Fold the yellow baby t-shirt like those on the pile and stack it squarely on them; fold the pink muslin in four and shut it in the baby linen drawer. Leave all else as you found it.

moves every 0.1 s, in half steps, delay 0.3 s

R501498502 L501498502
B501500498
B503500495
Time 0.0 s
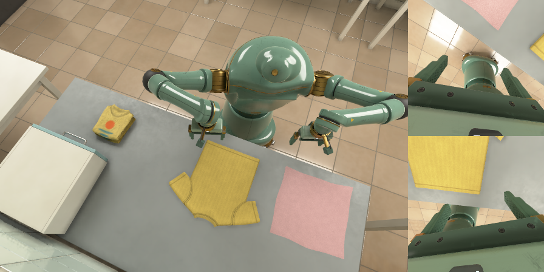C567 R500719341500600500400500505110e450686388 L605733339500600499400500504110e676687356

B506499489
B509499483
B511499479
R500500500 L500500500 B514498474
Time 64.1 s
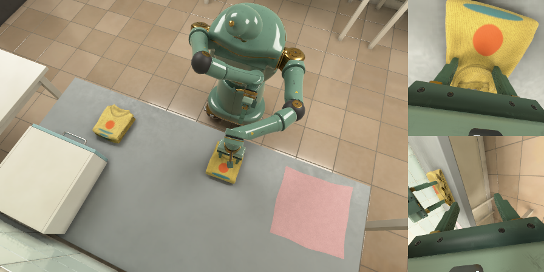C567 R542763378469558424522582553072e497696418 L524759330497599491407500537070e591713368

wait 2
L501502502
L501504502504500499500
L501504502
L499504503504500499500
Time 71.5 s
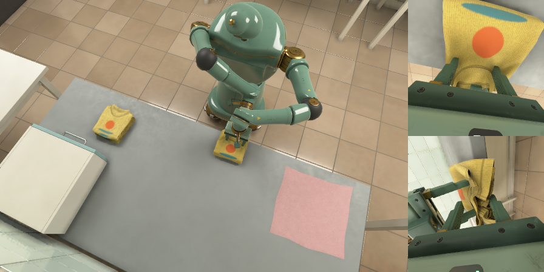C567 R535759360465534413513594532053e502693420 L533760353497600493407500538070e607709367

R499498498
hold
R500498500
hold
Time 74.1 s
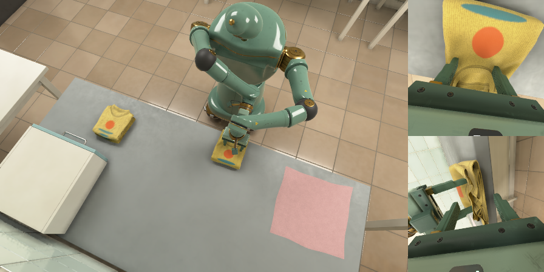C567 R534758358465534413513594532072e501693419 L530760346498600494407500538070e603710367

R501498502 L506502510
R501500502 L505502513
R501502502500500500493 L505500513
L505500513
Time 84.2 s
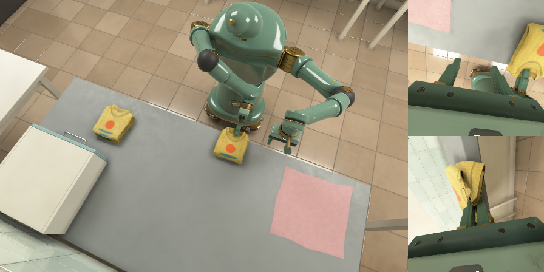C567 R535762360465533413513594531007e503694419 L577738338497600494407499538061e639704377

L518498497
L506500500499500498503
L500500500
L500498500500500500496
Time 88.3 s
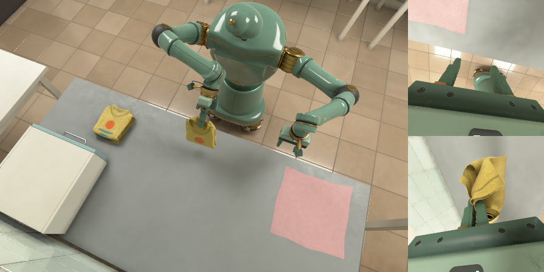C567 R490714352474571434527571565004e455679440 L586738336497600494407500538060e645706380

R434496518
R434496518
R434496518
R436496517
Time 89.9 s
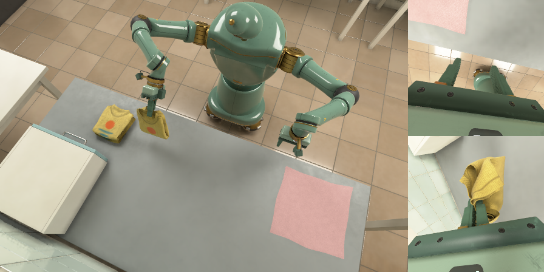C567 R438713365473571435527570566004e428690466 L586738336497600494407500538060e645706380

R472498511
R476498510498500501500
R485498506
R494498502500500500500
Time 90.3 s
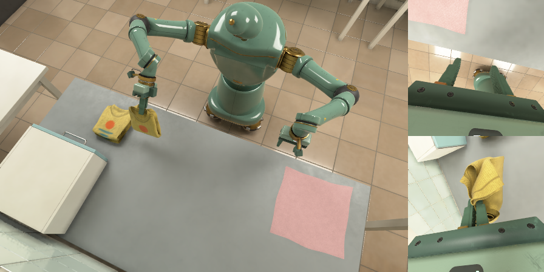C567 R429713368473571435527570566004e425692470 L586738336497600494407500538060e645706380

hold
hold
hold
hold
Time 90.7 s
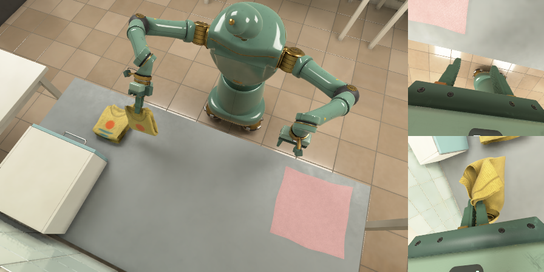C567 R426713369473571435527571565004e424693472 L586738336497600494407500538060e645706380

hold
hold
hold
hold
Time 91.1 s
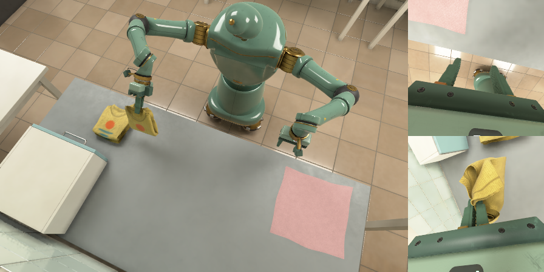C567 R426713369473571435527571566004e424693472 L586738336497600494407500538060e645706380

hold
R490498502
R479498502
R471498503497500499500
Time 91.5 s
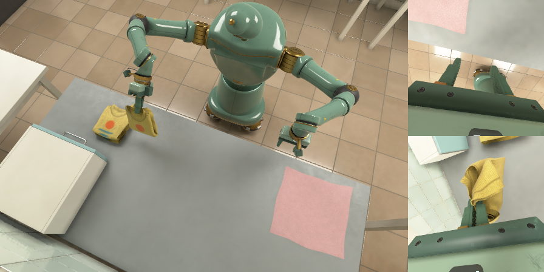C567 R426713369473571435527571566004e424693472 L586738336497600494407500538060e645706380

R467498503
R460498503
R456498503498500501500
R454498503
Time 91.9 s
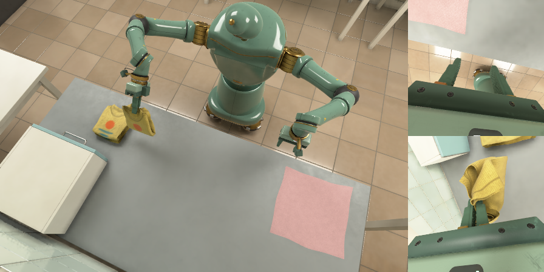C567 R422713369473570434527571565004e423694473 L586738336497600494407500538060e645706380

R452498504498502501500
R450500505498502501500
R448500505496500501500
R447498506
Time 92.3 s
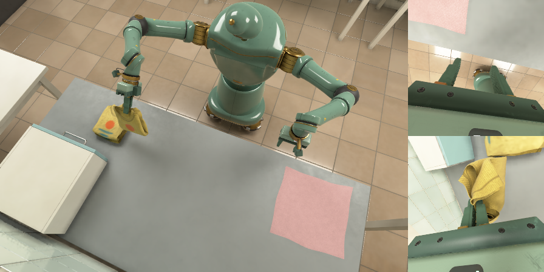C567 R412713369473570433527572564004e422697474 L586738336497600494407500538060e645706380

R448498505498502501500
R451500507498502501500
R452502508496502501500
R454502510
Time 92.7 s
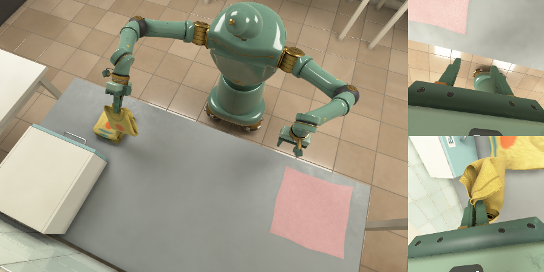C567 R402714370473568432527573563004e421699475 L586738336497600494407500538060e645706380

R458504508498500501500
R462506507496500501500 L501500502
R464512508
R469518508496500501500
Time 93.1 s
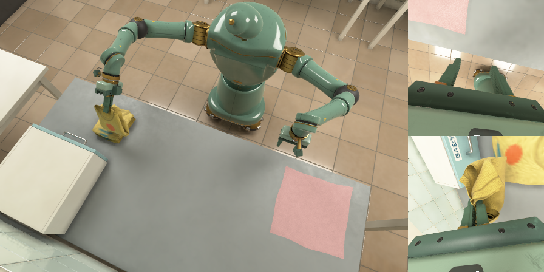C567 R391715372472567432527574562004e420701476 L586738336497600494407500538060e645706380

R475518508496500501500
R480514508
R483512507498500501500
R491510506
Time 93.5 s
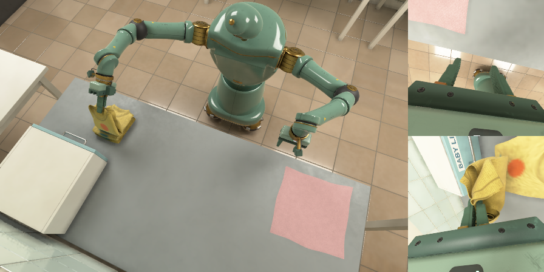C567 R384717373471566430526576560004e419704477 L586738336497600494407500538060e645706380

R500510506496500501500
R504510509
R504512509496500501500
R504514511496500500500
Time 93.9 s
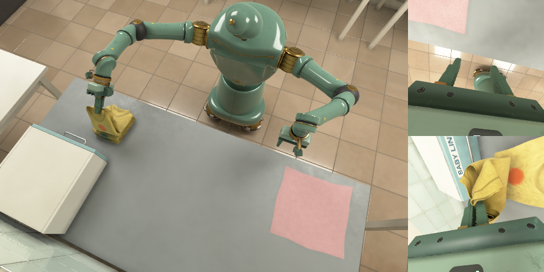C567 R380721374471564429526577559004e418706478 L586738336497600494407500538060e645706380

R504516511494500500500
R505516513494500502500
R508518514494500502500
R509520516494500502500
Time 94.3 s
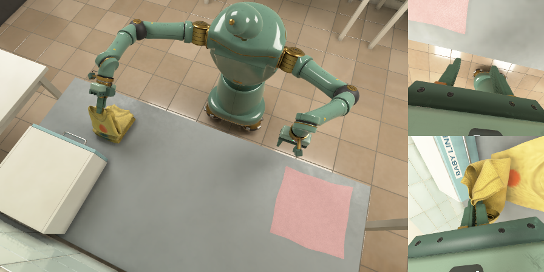C567 R381724376470562427525579557004e417709482 L586738336497600494407500538060e645706380

R507520519493500503500
R507520519493498503500
R508518520493498503500
R508518520493500503500
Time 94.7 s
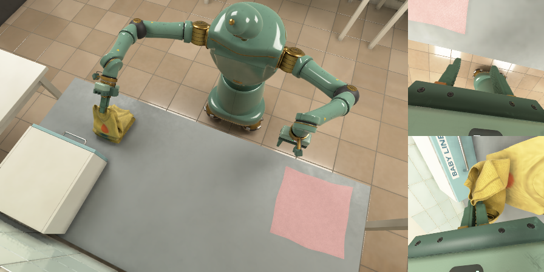C567 R382728378469558425524581553004e416712487 L586738336497600494407500538060e645706380

R509520522493500503500
R509520522490500502500
R509518522490500502500
R509518522493500503500
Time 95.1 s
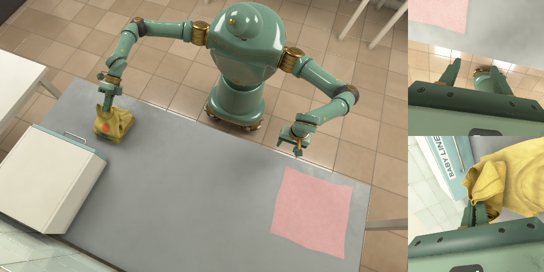C567 R384733383468553421521585548004e416717496 L586738336497600494407500538060e645706380

R511518522493500503500
R511518522493500503500
R509518522494500502500
R507516523494500502500
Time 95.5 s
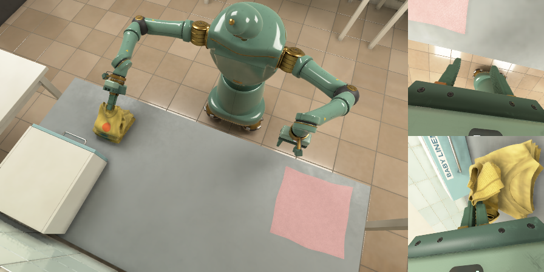C567 R385737387467547418520588543004e416720502 L586738336497600494407500538060e645706380

R506516521494500502500
R507514519494500502500
R509512518494500502500
R509510516494500502500
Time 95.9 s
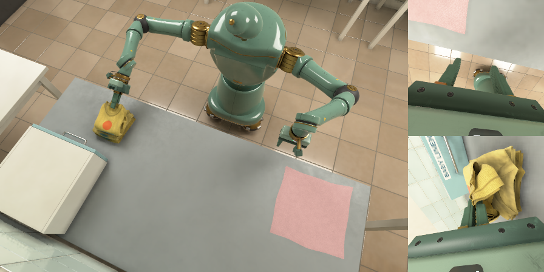C567 R387741391466543417518590539004e417722508 L586738336497600494407500538060e645706380

R508508514
R505508513496498501500
R503506512
R503502507498500501500
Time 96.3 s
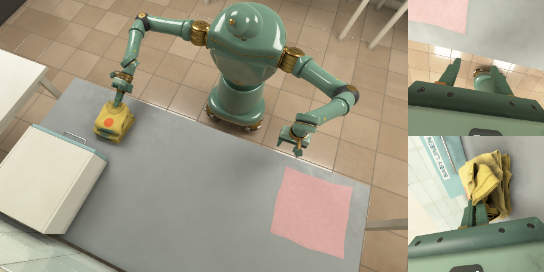C567 R389744395465539415517592536004e418724513 L586738336497600494407500538060e645706380

hold
hold
hold
R500498504
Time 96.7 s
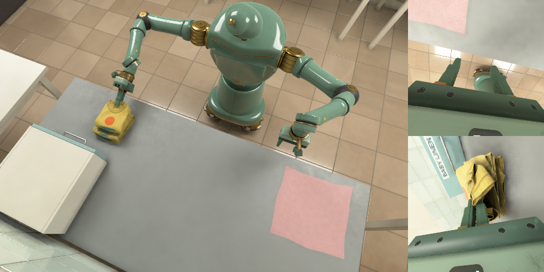C567 R389745397465538414516593534004e419725515 L586738336497600494407500538060e645706380

R500498506
R504500509498500501500
R504500509
R504500509498500501500
R503500512
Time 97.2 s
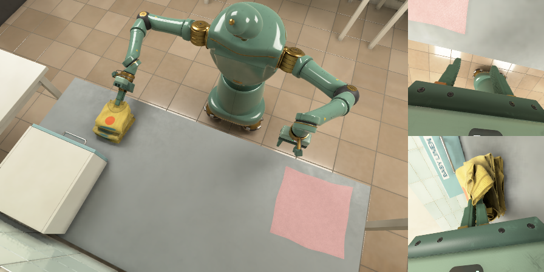C567 R389745398465538414516593534004e419725516 L586738336497600494407500538060e645706380

R503502512498500501500
R502504510
R500508506
R498512505
